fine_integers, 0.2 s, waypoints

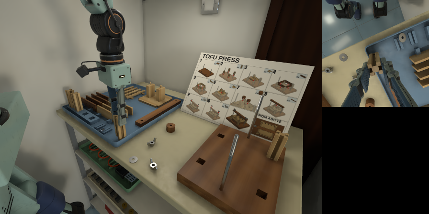R 341 84 101, 0 0 -100, -22 98 0, 27. Base. Camera 232 -384 382, 45 77 -46, 87 -49 2
34117,8430,10118,3465,-31218,2,2707,0,0,0

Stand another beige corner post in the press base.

34112,8375,12417,3465,-31233,-1,1408,-13,-19,0
